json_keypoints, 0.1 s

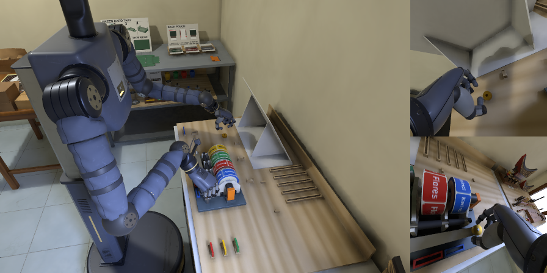R 398 -118 77, 0 0 -100, 86 -50 0, 18, tips 12 24 125, 19 70 125, 7 45 70, -10 41 62, -21 40 56. L 515 314 68, 0 0 -100, -94 -34 0, 16, tips 17 -25 106, 17 -68 107, 6 -44 74, -10 -41 66, -21 -39 59. Base. Camera 358 -786 891, 4 78 -62, 100 -5 -1
{"right": {"points": [397.8, -118.6, 197.1, 381.5, -108.5, 77.1, 414.5, -127.8, 77.1], "thumb": [11.9, 24.0, 125.2], "index": [18.6, 70.0, 125.5], "middle": [6.7, 44.7, 70.3], "ring": [-9.7, 41.1, 62.2], "little": [-21.3, 40.3, 56.3]}, "left": {"points": [515.6, 314.4, 187.7, 498.5, 308.1, 67.8, 532.1, 320.1, 67.6], "thumb": [17.0, -25.3, 106.5], "index": [17.1, -68.1, 107.4], "middle": [6.2, -43.8, 73.9], "ring": [-9.8, -40.6, 66.1], "little": [-21.4, -39.3, 59.3]}, "base": [0.0, 0.0, 0.000]}

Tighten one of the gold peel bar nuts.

{"right": {"points": [397.8, -118.6, 197.3, 385.5, -110.8, 77.3, 410.5, -125.4, 77.3], "thumb": [-3.1, 32.0, 125.2], "index": [31.6, 63.0, 125.5], "middle": [6.7, 44.6, 69.5], "ring": [-9.7, 41.1, 61.4], "little": [-21.2, 40.3, 56.3]}, "left": {"points": [515.5, 314.4, 187.7, 498.4, 308.1, 67.8, 532.0, 320.1, 67.7], "index": [16.8, -68.4, 107.6], "middle": [6.2, -43.9, 73.3], "little": [-21.2, -39.4, 59.3]}}
